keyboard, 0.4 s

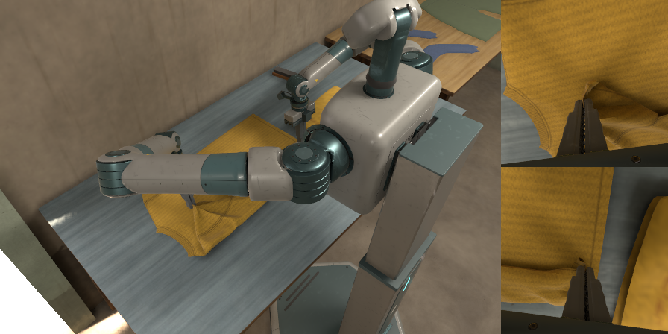R 172 1150 1213, 10 99 -10, 73 0 69, 2. L -244 1133 892, 18 97 -19, 71 0 70, 3. Base. Camera 1185, -2 73 68, 100 3 0

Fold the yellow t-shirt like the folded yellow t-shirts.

R> f2 x2 L> d1 f4 w2 i1
